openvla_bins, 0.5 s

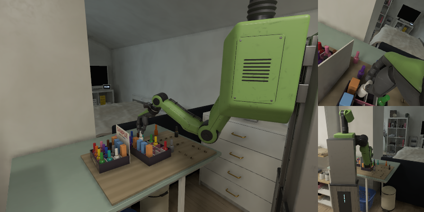R -101 141 967, -17 98 8, -59 -17 79, 7, tips 15 35 124, 24 55 125, 6 57 125, -10 43 56. Base. Camera 1310, 0 -98 -22

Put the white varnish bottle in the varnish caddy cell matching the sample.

128 130 131 130 125 128 0 128 129 128 128 129 129 128 128 128 128 128 128 128 128 128
